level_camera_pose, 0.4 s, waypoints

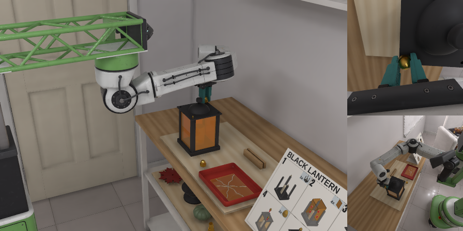R 139 736 1675, 0 100 0, -79 0 -62, 24. Base. Camera 949, 0 44 90, 100 1 0
R535684669500600500421500438024 B500500500

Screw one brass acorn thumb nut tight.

R535684669500600500421500439042
